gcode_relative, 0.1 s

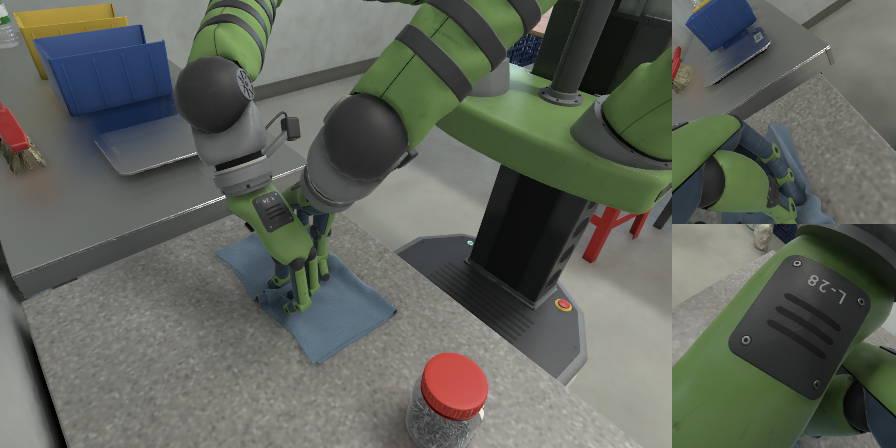R 700 41 816, 0 -10 -99, -2 99 -10, 12, tips 14 25 146, 23 53 143, 6 52 143. L 637 31 816, 0 10 -99, -3 99 10, 13, tips 15 -25 146, 23 -53 144, 6 -52 144. Camera 897 365 1238, -51 -58 -64, -78 63 4

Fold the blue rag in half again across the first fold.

T1 G91 G1 X0.0 Y0.1 Z0.0 A0.0 B0.0 C0.0 S4.5
T1 M100 (thumb) 0.8 1.7 -0.1
T1 M100 (index) -0.1 -2.3 0.7
T1 M100 (middle) 0.0 -1.6 0.0
T2 G91 G1 X0.0 Y0.0 Z0.0 A0.5 B-0.1 C-0.4 S0.0
T2 M100 (thumb) -0.1 -0.9 0.0
T2 M100 (index) -0.1 1.4 0.0
T2 M100 (middle) 0.0 1.6 0.0
